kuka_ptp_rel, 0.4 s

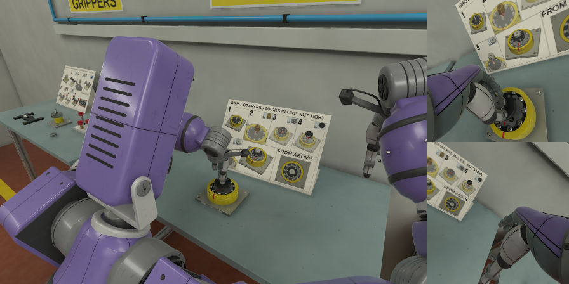R joints 154 61 -74 87 -94 100 -154, 527 -341 1169, 0 0 -100, 100 0 0, 96, tips 15 -12 123, 21 106 124, 4 106 125, -13 107 122. L joints 143 25 -97 109 73 -101 114, 529 61 951, 0 -1 -100, -83 -56 0, 28, tips 15 -25 124, 24 -67 125, 7 -68 125, -10 -41 60. Torso joints 305. Base. Camera -48 -334 1463, 71 53 -47, 59 -81 -2

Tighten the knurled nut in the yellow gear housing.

R: PTP_REL {A1 -0.21, A2 0.12, A3 -0.07, A4 0.00, A5 -0.01, A6 -0.21, A7 -0.09}
L: PTP_REL {A1 -0.11, A2 10.21, A3 0.22, A4 8.10, A5 -5.44, A6 17.69, A7 -26.57}
L: GRIP(8.2)
L: SET_thumb({thumb_x 2.1, thumb_y -15.3, thumb_z -3.9})
L: SET_index({index_x -1.1, index_y 8.0, index_z -1.1})
L: SET_middle({middle_x -1.0, middle_y 6.9, middle_z -2.1})
L: SET_ring({ring_x 0.1, ring_y 0.4, ring_z -5.3})
SET_torso({t1 1.0})
